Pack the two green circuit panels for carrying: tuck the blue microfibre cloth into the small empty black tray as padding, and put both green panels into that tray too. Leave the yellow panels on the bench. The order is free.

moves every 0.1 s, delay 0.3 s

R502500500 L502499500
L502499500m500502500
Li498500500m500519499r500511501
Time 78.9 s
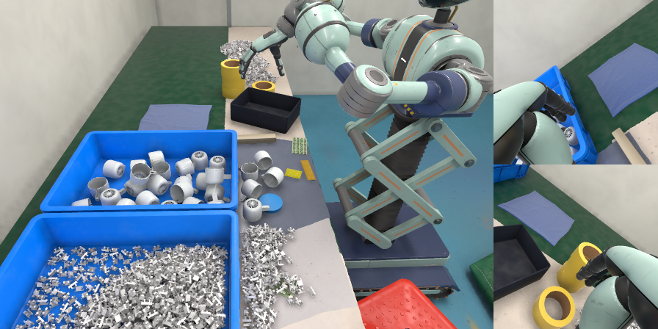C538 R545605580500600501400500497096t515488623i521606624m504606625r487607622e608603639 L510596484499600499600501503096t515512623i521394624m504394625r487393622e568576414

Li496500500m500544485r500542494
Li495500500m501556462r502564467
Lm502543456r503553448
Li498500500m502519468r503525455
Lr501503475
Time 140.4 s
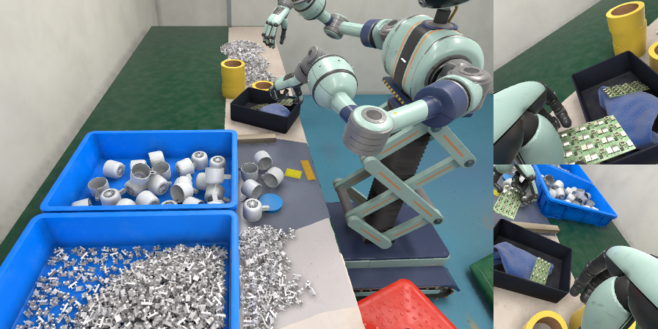C538 R530606587500600500432500427045t515516624i521577625m504577626r488577622e605604638 L532630504508598518593499464029t517483607i516422608m506455563r490457556e571596404

L491504547504504499500
L493514538
L496527527502501500500
L499538514
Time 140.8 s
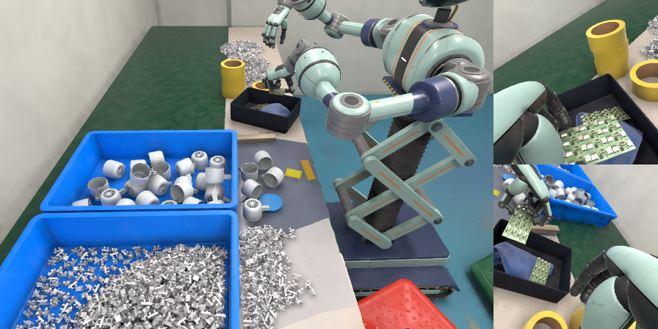C538 R530606587500600500432500427045t515516624i521577625m504577626r488577622e606603638 L527630524510597522591500459029t517483607i516422608m506455563r490457556e564596421

L501540505
L502534500
L501525499e503515500
L501520500e502510501
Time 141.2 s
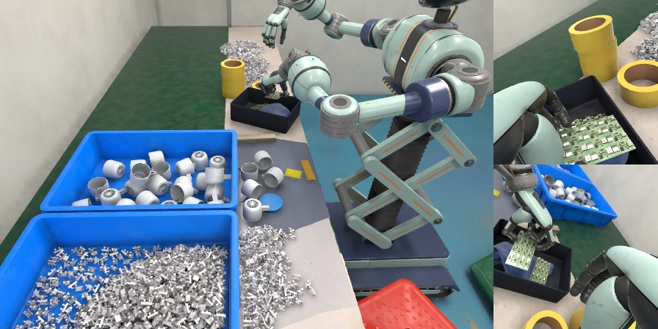C538 R530606587500600500432500427045t515516624i521577625m504577626r488577622e605603638 L525643534511597523591500457029t517483607i516422608m506455563r490457556e562602432

L502518500
L502512500
L501505500
hold
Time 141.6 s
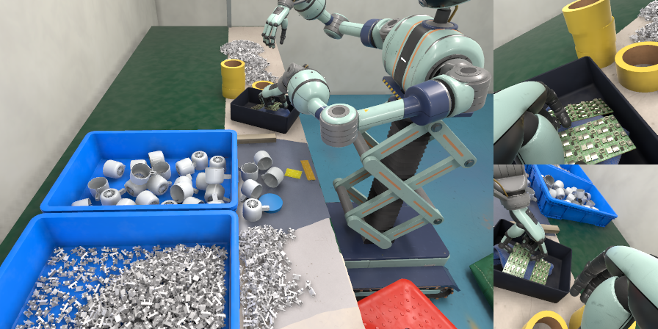C538 R530606587500600500432500427045t515516624i521577625m504577626r488577622e605603638 L525654534511597523590500457029t517483607i516422608m506455563r490457556e563609432

L502499500
hold
Lt500493498
Lt500495501i501506500m500500501r500501502
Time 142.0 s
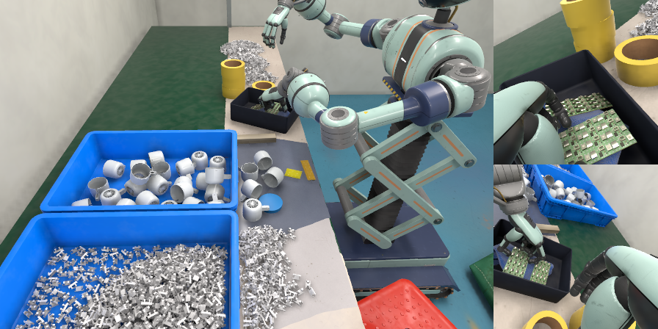C538 R530606587500600500432500427045t515516624i521577625m504577626r488577622e605603638 L525656534511597523591500458029t517483607i516422608m506455563r490457556e564611432

Lt499502507i500500507m500501506r500502506
Lt499507510i500494510m500502508r500502506
Lt498510509i499494508m500500506r500501505
Lt499508505i499491505m500500506r500501505
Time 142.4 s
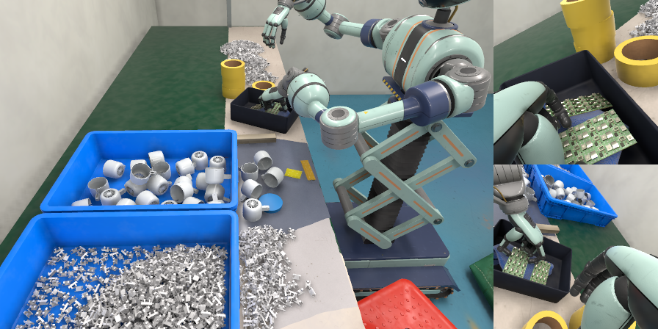C538 R530606587500600500432500427045t515516624i521577625m504577626r488577622e605603638 L525656534511597524591500458029t517483607i516422608m506455563r490457556e564611432

Li499496502r500501504
Li500498501
L502498500t500502500
L502485500
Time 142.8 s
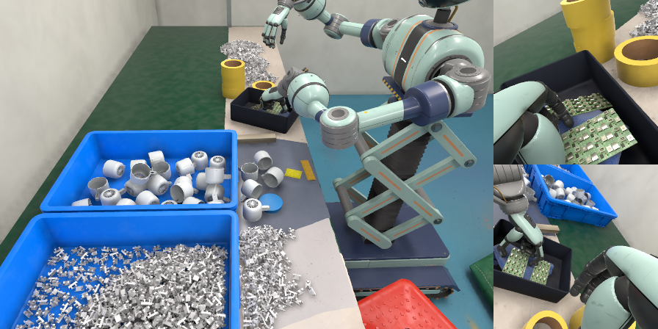C538 R530606587500600500432500427045t515516624i521577625m504577626r488577622e605603638 L525656534511597523591500458041t515491618i515414619m506456572r490460564e564611432

L501467500
L501455498
L502454496t500499500
L502457488e498477493
